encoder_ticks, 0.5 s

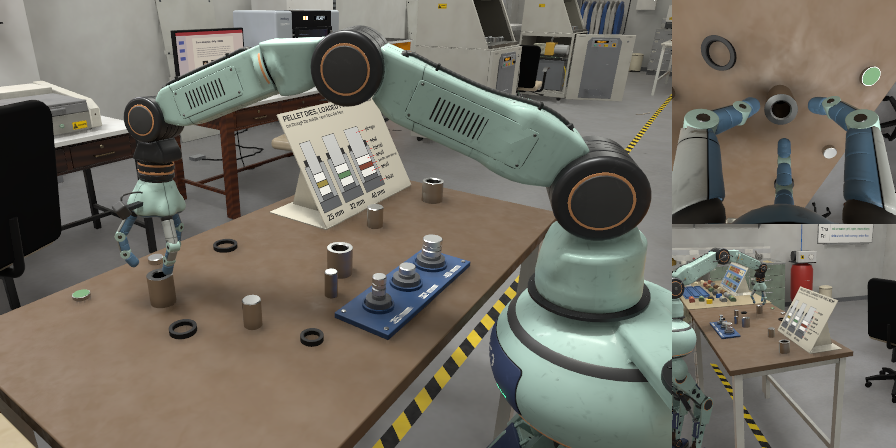R joints 13 53 52 9 65 30, 659 -129 87, 9 9 -99, 69 -72 -1, 63, tips 0 -39 146, 34 20 147, -34 20 147. Torso joints 282. Base. Camera 311 693 511, 3 -92 -39, -100 -3 0
2198,2652,2637,2147,2782,2387,63,0,-39,146,34,20,147,-34,20,147,282,0,0,2048

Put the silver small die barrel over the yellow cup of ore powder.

2196,2671,2662,2152,2733,2380,63,0,-39,146,34,20,147,-34,20,147,282,0,0,2048
